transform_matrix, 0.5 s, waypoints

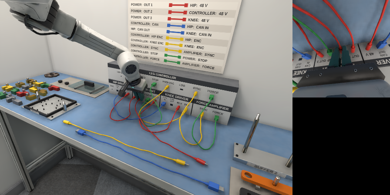R 882 160 42, 50 0 -87, -1 100 0, 11. Base. Camera 218 -197 407, 81 39 -44, 46 -89 4
matrix: -0.866 -0.009 0.500 0.882 -0.008 1.000 0.004 0.160 -0.500 0.000 -0.866 0.042; gripper: 0.011
base: 0.000 0.000 0.000

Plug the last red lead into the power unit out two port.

matrix: -0.863 -0.010 0.506 0.897 -0.008 1.000 0.005 0.160 -0.506 0.001 -0.863 0.042; gripper: 0.000
